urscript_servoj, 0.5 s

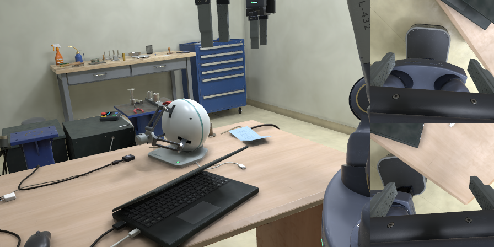R joints 24 -2 13 83 -19 95 -11, 353 -382 1182, 1 1 -100, -4 -100 -1, 110. L joints -57 28 -17 65 -7 102 41, 377 -21 1222, 0 0 -100, 0 -100 0, 110. Torso joints 505. Camera 184 670 1262, 35 -89 -27, -94 -34 -8
servoj([0.4132, -0.0418, 0.2286, 1.4403, -0.3246, 1.6602, -0.1903]) # right
rq_move(0) # right
servoj([-1.0014, 0.4856, -0.2939, 1.1322, -0.1269, 1.7767, 0.7126]) # left
rq_move(0) # left
set_torso([0.505])

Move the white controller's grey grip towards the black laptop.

servoj([0.4096, 0.1473, 0.2011, 1.4214, -0.2794, 1.3731, 0.2696]) # right
rq_move(32) # right
